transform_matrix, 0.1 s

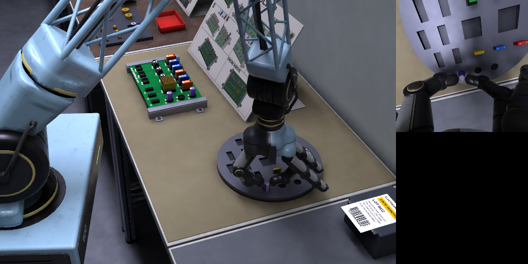R 533 245 32, 3 0 -100, 100 -1 3, 12, tips 0 -19 158, 30 124 157, 0 17 160, -30 123 158. Camera 346 -684 919, 2 79 -62, 100 -3 0
matrix: 0.011 0.999 0.034 0.533 1.000 -0.011 -0.003 0.245 -0.002 0.034 -0.999 0.032; gripper: 0.012; thumb: 0.000 -0.019 0.158; index: 0.030 0.124 0.157; middle: 0.000 0.017 0.160; ring: -0.030 0.123 0.158

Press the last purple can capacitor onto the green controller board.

gripper: 0.006; thumb: 0.000 -0.017 0.157; middle: 0.000 0.014 0.159; ring: -0.030 0.125 0.157
